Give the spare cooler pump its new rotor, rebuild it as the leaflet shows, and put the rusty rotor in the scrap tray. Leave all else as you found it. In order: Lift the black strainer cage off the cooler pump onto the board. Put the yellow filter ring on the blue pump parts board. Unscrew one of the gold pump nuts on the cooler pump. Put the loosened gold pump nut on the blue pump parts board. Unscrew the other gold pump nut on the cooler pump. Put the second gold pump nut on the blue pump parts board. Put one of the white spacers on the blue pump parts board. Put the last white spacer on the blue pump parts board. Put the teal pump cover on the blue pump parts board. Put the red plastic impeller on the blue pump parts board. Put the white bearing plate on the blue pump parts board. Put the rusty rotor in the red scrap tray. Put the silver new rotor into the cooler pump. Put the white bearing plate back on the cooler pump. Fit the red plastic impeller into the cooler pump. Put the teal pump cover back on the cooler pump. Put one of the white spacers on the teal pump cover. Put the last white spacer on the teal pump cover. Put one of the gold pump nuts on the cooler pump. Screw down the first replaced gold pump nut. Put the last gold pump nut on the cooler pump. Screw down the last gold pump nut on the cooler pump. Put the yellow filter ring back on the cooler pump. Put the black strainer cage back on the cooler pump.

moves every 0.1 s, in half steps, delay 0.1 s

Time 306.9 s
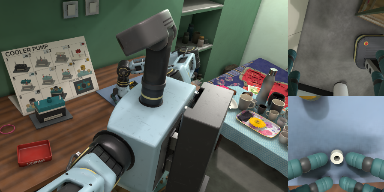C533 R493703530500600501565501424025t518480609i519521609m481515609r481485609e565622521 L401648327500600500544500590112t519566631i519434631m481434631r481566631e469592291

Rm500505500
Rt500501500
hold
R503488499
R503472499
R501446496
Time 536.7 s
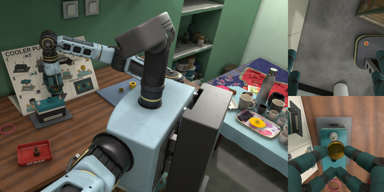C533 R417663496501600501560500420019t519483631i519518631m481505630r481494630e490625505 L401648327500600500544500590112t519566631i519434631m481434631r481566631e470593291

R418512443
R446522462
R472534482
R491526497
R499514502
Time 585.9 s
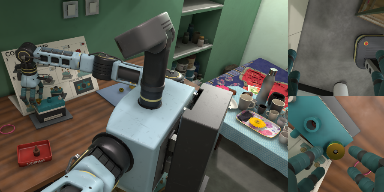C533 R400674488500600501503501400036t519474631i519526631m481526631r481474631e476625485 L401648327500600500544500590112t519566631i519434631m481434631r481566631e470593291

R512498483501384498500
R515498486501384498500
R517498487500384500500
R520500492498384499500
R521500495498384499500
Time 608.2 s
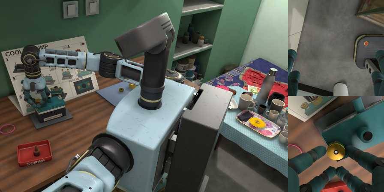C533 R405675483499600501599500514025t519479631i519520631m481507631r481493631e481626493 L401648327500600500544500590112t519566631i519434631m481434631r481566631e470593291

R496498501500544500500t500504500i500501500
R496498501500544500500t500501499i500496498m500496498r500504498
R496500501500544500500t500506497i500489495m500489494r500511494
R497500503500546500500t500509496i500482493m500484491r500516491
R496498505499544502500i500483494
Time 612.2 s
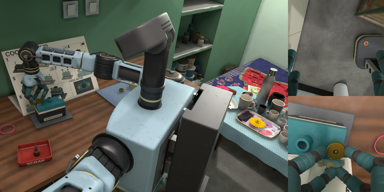C533 R401675491501600501433501426019t518482630i519518631m481505631r481494631e477625487 L401648327500600500544500590112t519566631i519434631m481434631r481566631e470593291

Ri498484494
Ri498484494
R504498501500502500500i498484494
R504498501500504500500i498484493
R506500502500508500500i498484493
R506500502500510500500i498484494
R505498504499512502500i498484494
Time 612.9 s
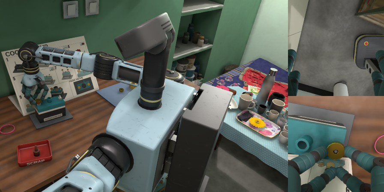C533 R401675491501600501432502427019t518482630i519518631m481505631r481494631e477625487 L401648327500600500544500590112t519566631i519434631m481434631r481566631e470593291

R505498504499514502500i498484494
R505498504500514500500i498484494
R506498502500514500500i498484494
R506498502500514500500i498484493
R506500502500514500500i498483493
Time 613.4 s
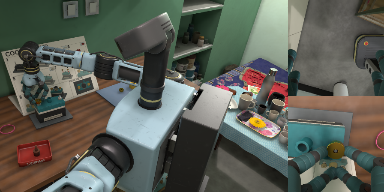C533 R401675491501600501425502434020t518482630i519518631m481505631r481494631e477625487 L401648327500600500544500590112t519566631i519434631m481434631r481566631e470593291

R508498501500514500500i497483493
R508498501500514500500i497484493
R509498499500512500500i497484494
R507498498500510500500i497484494
R507498498i497484494
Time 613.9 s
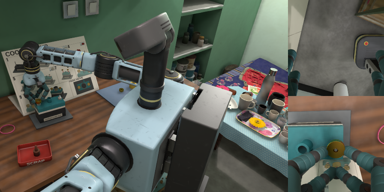C533 R401675492501600501419502442019t518483630i519518630m481505631r481494631e478625488 L401648327500600500544500590112t519566631i519434631m481434631r481566631e470593291

Ri497484494
Ri497484494
Ri497484494
Ri497484494
Ri497484494
Ri497484494
Ri497484494
Ri497484494
Ri497484494
R504498499i497484494
Ri497484494
Ri496484494
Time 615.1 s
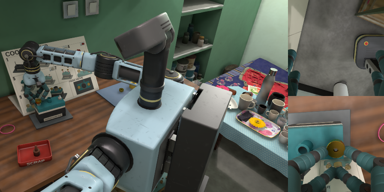C533 R401675492501600501417502444019t518483630i519517630m481505631r481494631e478625488 L401648327500600500544500590112t519566631i519434631m481434631r481566631e470593291

Ri496484494
R504498499i496484494
Ri496484494
Ri496485494
Ri496485494
Rt500506498i497488496m500488494r500512494
Rt500502499i499496498m500496498r500504498
Rt500499500i500501500m500501500r500499500
Rt500497500i500503500m500503500r500497500
Rt500495500i500505500m500505500r500495500
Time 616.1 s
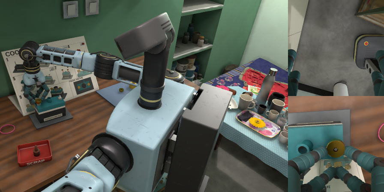C533 R401675492501600501417502444021t518481630i519519630m481507631r481493631e477625488 L401648327500600500544500590112t519566631i519434631m481434631r481566631e470593291

Rt500486500i500514500m500520500r500480500
Rt500489500i500512500
R504500501t500496501i500505501m500516500
hold
Rr500497500
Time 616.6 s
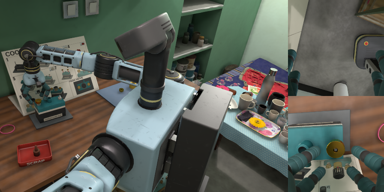C533 R401674492501600501417502444043t518471631i519530631m481526631r481474631e477625487 L401648327500600500544500590112t519566631i519434631m481434631r481566631e470593291

Ri500499500
R505496498r500499500
R508490496
R507478498
R504466499
R504456499
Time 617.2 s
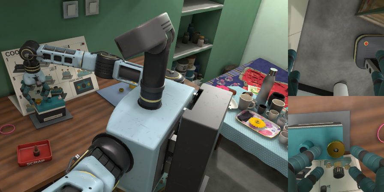C533 R402673492501600501417502444040t518472631i519528631m481528631r481472631e478625488 L401648327500600500544500590112t519566631i519434631m481434631r481566631e470593291

R503452499
R504464499
hold
hold
hold
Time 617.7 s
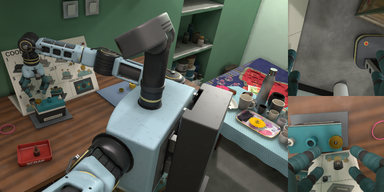C533 R402665491501600501417502444040t518472631i519528631m481528631r481472631e477621487 L401648327500600500544500590112t519566631i519434631m481434631r481566631e470593291

hold
R514498507500496500500
R524498515500488500500
R539498527500480500500
R552496538500472500500
R563496544500466500500
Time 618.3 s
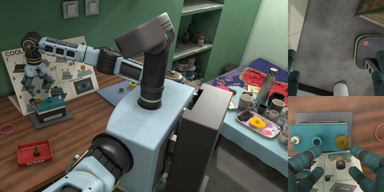C533 R405665494501600502421502439040t518472631i519528631m481528631r481472631e480622493 L401648327500600500544500590112t519566631i519434631m481434631r481566631e470593291

R570496548498462499500
R573496551498460499500
R574496554498458499500
R575498552499458497500
R575498552499458497500
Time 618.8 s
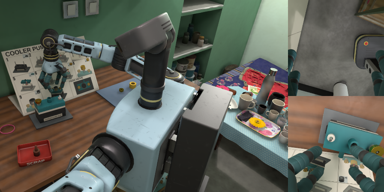C533 R418664503500600502439501421040t518472631i519528631m481528631r481472631e494625509 L401648327500600500544500590112t519566631i519434631m481434631r481566631e470593291

R574498554499458497500
R576498556499458497500
R577502557499460497500
R579504560501460498500
R580506562501460498500
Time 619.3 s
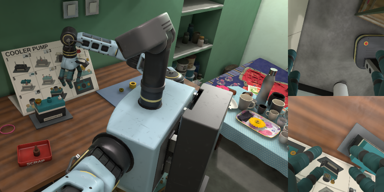C533 R436664516500600502470502405040t518472631i519528631m481528631r481472631e510626519 L401648327500600500544500590112t519566631i519434631m481434631r481566631e470593291

R582510563499458497500
R583512565499458497500
R585514571500458500500
R587514573500460500500
R588514574501460498500
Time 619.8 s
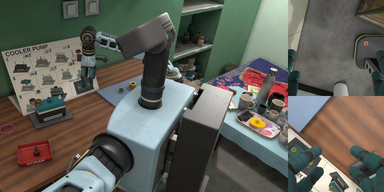C533 R454666531500600502502502400040t518472631i519528631m481528631r481472631e529627525 L401648327500600500544500590112t519566631i519434631m481434631r481566631e469593291

R587516573501460498500
R587516573501460498500
R587516573501460498500
R587516571501458498500
R586516569501458498500
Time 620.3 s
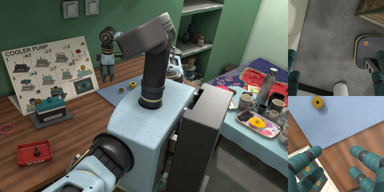C533 R473670547500600501533501406040t518472631i519528631m481528631r481472631e546626525 L401648327500600500544500590112t519566631i519434631m481434631r481566631e469593291

R583516565500460500500
R569518556500460500500
R557526548502464501500
R546550538503476499500
R540574531
